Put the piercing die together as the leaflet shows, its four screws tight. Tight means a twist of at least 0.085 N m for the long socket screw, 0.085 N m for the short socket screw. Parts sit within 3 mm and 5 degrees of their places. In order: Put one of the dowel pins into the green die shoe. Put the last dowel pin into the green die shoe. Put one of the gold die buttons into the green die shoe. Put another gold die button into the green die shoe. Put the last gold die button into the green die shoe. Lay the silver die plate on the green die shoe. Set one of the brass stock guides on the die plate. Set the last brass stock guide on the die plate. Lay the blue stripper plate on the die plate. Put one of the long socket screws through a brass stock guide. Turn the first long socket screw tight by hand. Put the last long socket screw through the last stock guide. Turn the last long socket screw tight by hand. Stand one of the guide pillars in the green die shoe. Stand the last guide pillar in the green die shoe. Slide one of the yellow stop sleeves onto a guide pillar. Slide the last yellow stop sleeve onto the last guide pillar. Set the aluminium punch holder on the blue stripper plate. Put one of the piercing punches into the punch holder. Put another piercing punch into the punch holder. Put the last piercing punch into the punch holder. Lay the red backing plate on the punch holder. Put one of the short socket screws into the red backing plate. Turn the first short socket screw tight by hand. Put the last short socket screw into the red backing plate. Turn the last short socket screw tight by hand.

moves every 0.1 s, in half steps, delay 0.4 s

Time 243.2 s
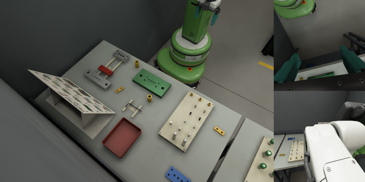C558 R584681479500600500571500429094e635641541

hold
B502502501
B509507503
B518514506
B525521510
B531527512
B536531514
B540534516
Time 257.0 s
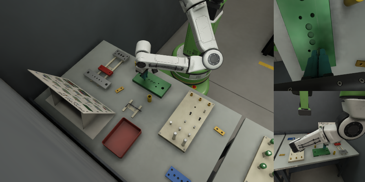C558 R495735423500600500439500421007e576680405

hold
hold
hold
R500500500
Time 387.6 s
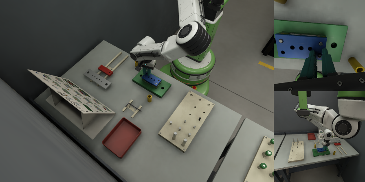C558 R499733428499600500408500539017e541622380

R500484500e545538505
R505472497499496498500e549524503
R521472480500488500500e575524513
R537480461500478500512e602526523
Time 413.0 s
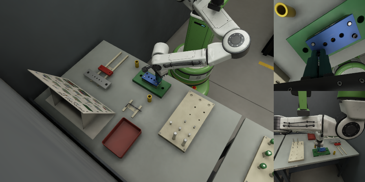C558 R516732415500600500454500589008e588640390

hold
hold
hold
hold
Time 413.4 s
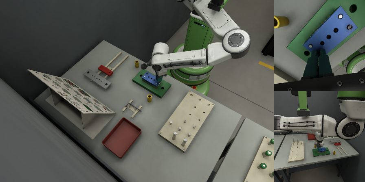C558 R516732415500600500474500597008e587639389

R500500500500492500500
R500500500500454500500e518530515
R500500500500414500500
R501500502500396500500
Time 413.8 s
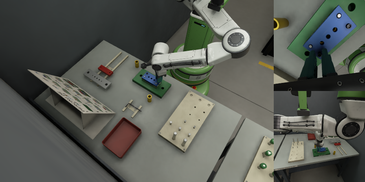C558 R516732415500600500475500597016e587639389

R498500501500394500500
R498500501500392500500e526566540
R500500500500392500500
R500500500500392500500
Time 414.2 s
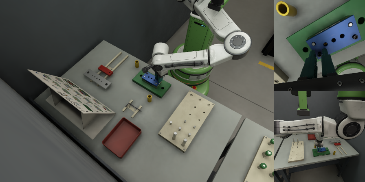C558 R516732415500600500430500571016e592648394

R500500500499392498500e515568545
R500500500499392498500
R501500502500392500500
R500500500500392500500e503568556
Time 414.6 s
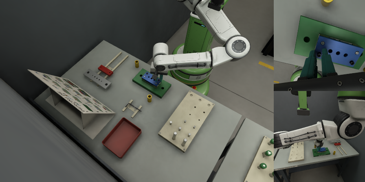C558 R516732415500600500400500509016e596658400

R500498500499392498500
R500500500499392498500e494544536
R500500500500392500500e497512511
R500500500500392500500e501498497
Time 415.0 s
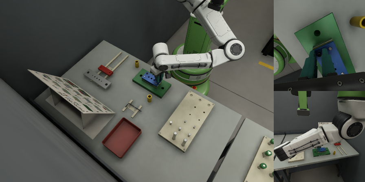C558 R516732415499600500425500434016e599672411

R501500502500396500500e498502501
R500500500500422500500e498502501
R500498500500448500500e499502503
R500498500500462500500e499498498
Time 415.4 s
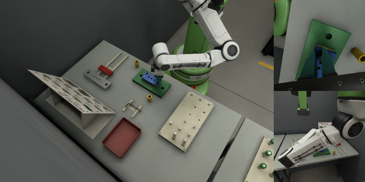C558 R516732415500600500505500400016e599681419

R499500503500464500500e500494496
R498500501500466500500
R500500500500460500500e499498498
R500500500500434500500e500494493
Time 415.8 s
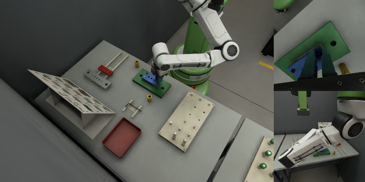C558 R516732415500600500547500411016e599682419

R500498500500408500500e500502500
R500498500500396500500e500506504
R500500500500392500500e501502502
R500500500500392500500e501500502
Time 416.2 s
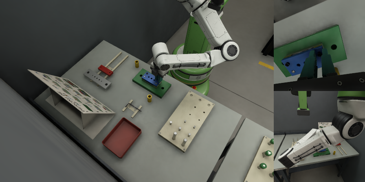C558 R516732415500600500571500430016e599682419

R501500502500392500500e502502503
R501500502501392502500e503500501
R500500500501392502500e501498497
R500498500500392500500e497518518
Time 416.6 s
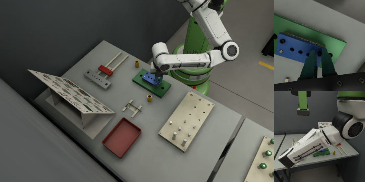C558 R516732415500600500600500509016e598682419

R500498500500398500484
R498500501500434500500
R500500500
R500500500500496500500
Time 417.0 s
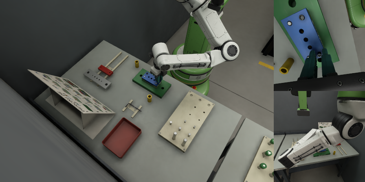C558 R516732415500600500570500571016e599682419

R500498500500498500500
hold
hold
hold
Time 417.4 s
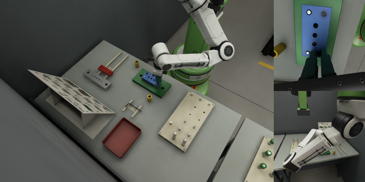C558 R516732415500600500537500593010e597688426

R500500500500544500500e508470470
R500500500500590500500
R500500500500608500500
R500500500500608500500e504430437
R500500500500608500500
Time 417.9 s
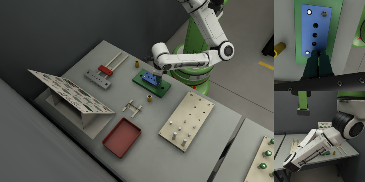C558 R516732415500600500536500593009e597689426

R500500500500608500500
R500500500500608500500
R499500498500608500500e485430448
R499500498500610500500
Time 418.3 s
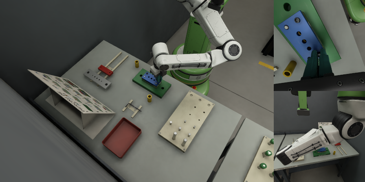C558 R516732415500600500589500546008e599675413

R499500498498610501500
R499500498498608501500
R499500498498608501500e467434461
R499500498498608501500
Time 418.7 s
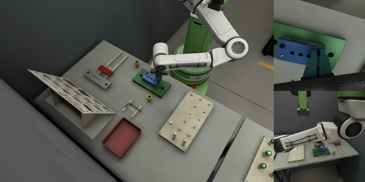C558 R516732415500600500595500468008e597661402

R497500499498608501500e466448471
R498500501500608500500e476472484
R498498501500608500500e496496498
R498498501498610501500e507506503
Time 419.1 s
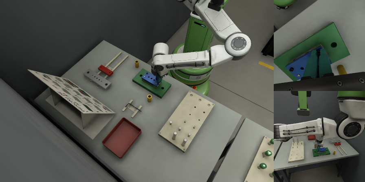C558 R516732415500600500542500409008e592647394

R498498501498610501500e503502501
R498498501500608500500e499498498
R498498501500608500500e503502501
R498498501500608500500e504506502
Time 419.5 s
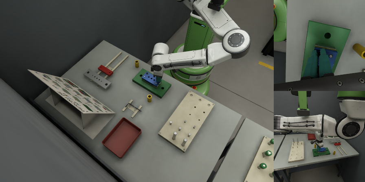C558 R516732415500600500463500407008e587640390

R498498501500608500500e503502501
R498500501500610500500e499498498
R498500501500610500500e504500500
R500500500500608500500e504504502
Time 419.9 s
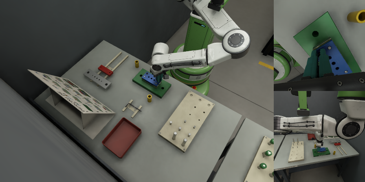C558 R516732415500600500407500462008e587640390

R500498500500608500500e501502502
R500498500500608500500e500498500
R500498500500602500510e499494498
R500498500500564500508
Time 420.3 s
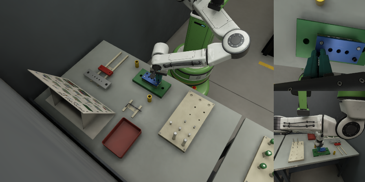C558 R516732415500600499409500541008e587640390

R500498500500524500500
hold
R501500502502492499500
R501500502502454499500
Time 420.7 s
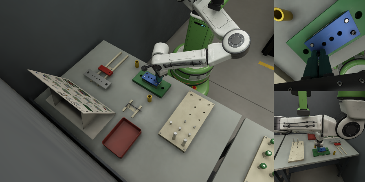C558 R516732415500600499465500594008e587640390

R500500500500414500500
R500500500498396501500e535564535
R500500500500392500500
R498500501500392500500
